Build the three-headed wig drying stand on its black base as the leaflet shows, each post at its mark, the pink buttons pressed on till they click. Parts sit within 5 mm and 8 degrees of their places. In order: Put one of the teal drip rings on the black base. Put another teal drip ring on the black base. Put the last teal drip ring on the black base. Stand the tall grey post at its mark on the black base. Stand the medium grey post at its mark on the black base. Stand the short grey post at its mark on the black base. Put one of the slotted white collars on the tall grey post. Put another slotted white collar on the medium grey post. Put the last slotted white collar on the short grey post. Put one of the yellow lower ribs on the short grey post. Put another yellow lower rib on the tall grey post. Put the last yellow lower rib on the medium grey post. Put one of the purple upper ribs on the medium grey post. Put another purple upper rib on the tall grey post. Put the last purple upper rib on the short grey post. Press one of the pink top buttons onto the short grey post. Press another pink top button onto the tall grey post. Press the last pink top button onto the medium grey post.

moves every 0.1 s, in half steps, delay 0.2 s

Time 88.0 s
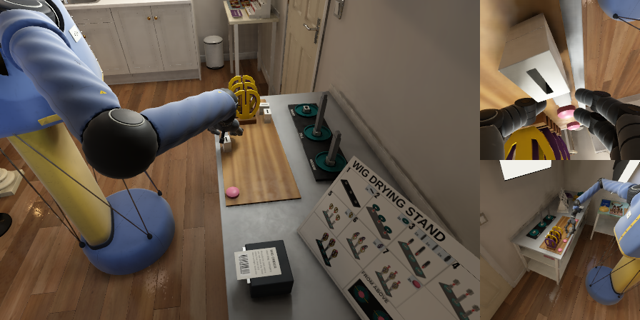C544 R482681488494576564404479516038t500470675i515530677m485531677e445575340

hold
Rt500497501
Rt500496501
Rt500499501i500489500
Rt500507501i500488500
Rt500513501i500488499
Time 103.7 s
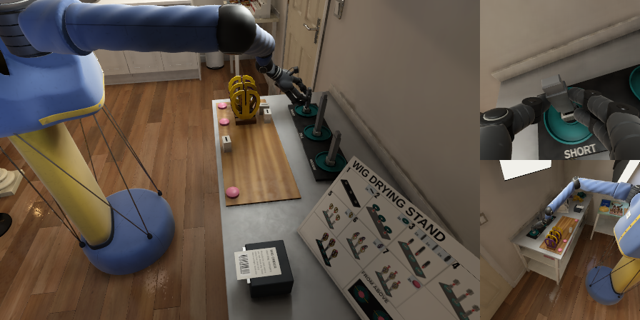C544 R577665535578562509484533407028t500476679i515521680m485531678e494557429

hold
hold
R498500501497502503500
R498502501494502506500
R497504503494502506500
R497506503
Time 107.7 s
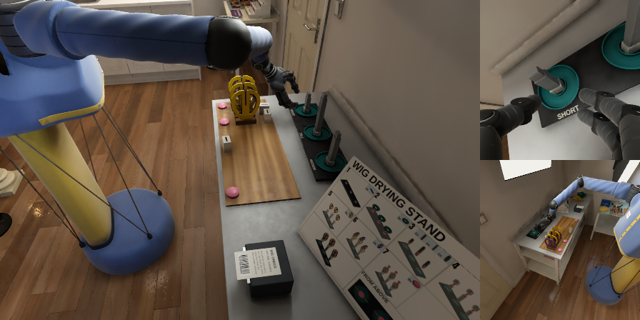C544 R562662526562576519465548420052t500462677i515536678m485536678e489558407

R468502460539514544500
R468504460539514544500
R467506462541512543500
R469510462541512543500
R469512462541514543500e456536430
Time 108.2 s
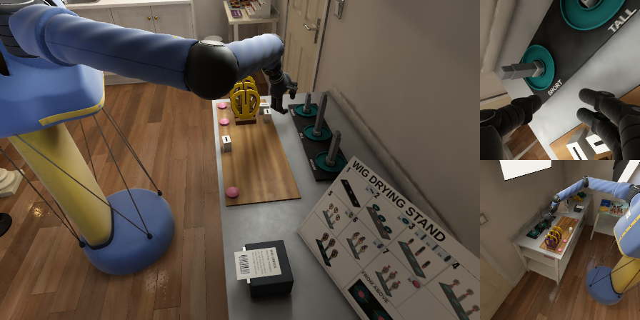C544 R553664516534584541436553445051t500463677i515536678m485536678e480564384

R467514464541514543500
R468514466541512543500
R467520464541512543500
R466522467543514543500
R465524471541514541500
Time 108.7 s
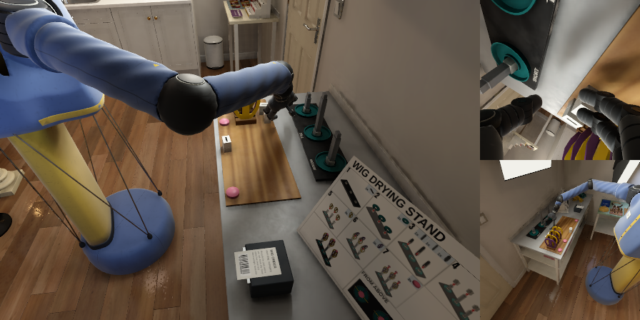C544 R544668507510573568412538472051t500463677i515536678m485536678e469574366

R464528478540514540500
R465530495536512534500
R468532506531510530500
R477526520521506520500
R488520527511502509500
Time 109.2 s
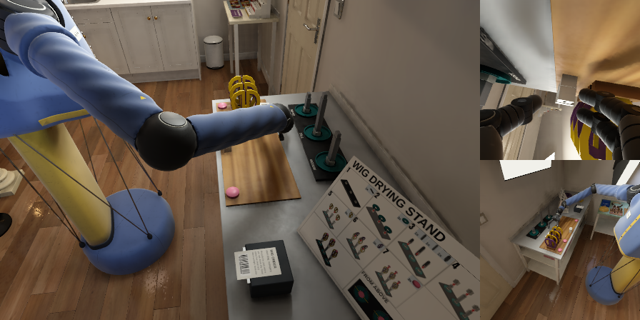C544 R535674502498547588401509493051t500463677i515536678m485536678e458589356

R494512527505502503500
R496508520
R497500509
hold
hold
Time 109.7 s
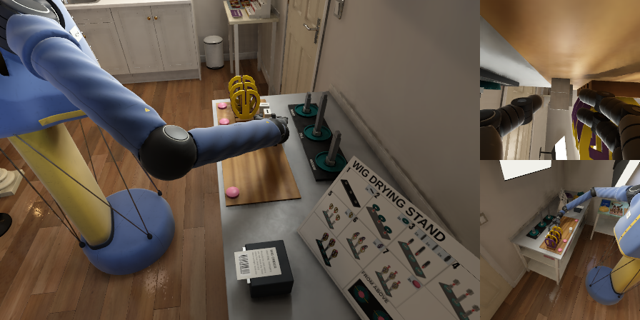C544 R532679507497537593400500497051t500463677i515536678m485536678e457597359

hold
R500500513496498499500t500502499i500499500m500499500
R501504523491498499500t500509498i500494499m500494499
R500508532492500501500t500504500i500497500m500497500
R498510532494500500500t500507499i500495499m500495499e516502524
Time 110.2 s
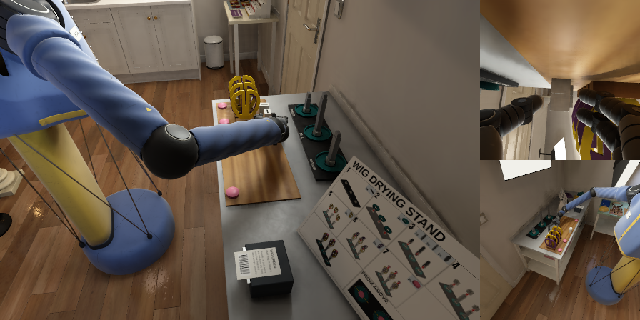C544 R533680509496539592400500496049t500464677i515536678m485536678e458597360

R496510527t500515496i500487497m500487497e516502522
R498504520t500499500i500499500m500499500
R497502509i500502501m500502501
R497500503t500491503i500505502m500505502
Rt500496501
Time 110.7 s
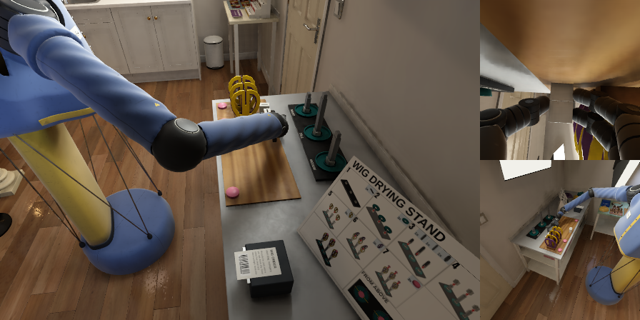C544 R533682516496542591400500496032t500473675i515528677m485528677e462597365

Ri500501500m500501500
Rt500505500i500495500m500495500
hold
Rt500505500i500495500m500495500
Rt500506500i500495500m500495500
Rt500506500i500495500m500495500
